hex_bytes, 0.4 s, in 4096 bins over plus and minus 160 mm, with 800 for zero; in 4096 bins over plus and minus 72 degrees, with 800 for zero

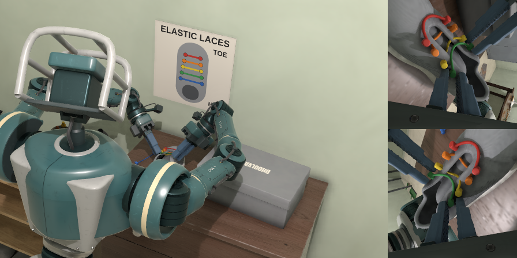R 13 1019 1410, -66 71 -25, 59 69 42, 13. L -58 1020 1431, 52 64 -57, 18 -73 -66, 13. Base. Camera 1113, 4 54 84, 100 -7 0

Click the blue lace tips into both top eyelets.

8077D274C800800800E2D80C83574B800800800E2A800800800
